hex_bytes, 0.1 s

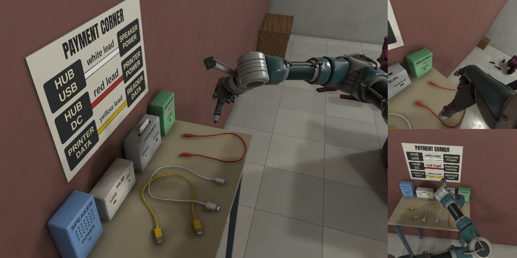R 64 540 813, -34 94 1, 3 0 100, 72, tips 15 -12 123, 15 106 124, 6 43 74, -10 40 66, -21 39 60. Base. Camera 702, 0 61 79, 100 0 0

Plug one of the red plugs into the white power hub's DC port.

8008008008008008004118008008008008008008008008008008008008008008007EE8AA801
